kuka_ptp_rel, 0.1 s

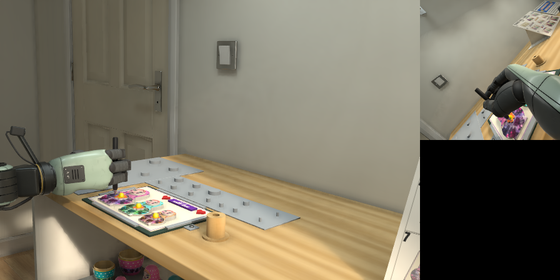R joints 84 -6 101 88 -60 -3, 371 -404 909, 97 22 -8, 23 -96 13, 5, tips 19 43 148, 26 69 149, 5 67 150, -16 64 145. Torso joints 593. Camera -414 -1090 1140, 86 48 -18, 49 -87 3

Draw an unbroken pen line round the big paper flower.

PTP_REL {A1 -0.01, A2 0.11, A3 -0.13, A4 0.01, A5 0.01, A6 -0.01}
GRIP(0.0)
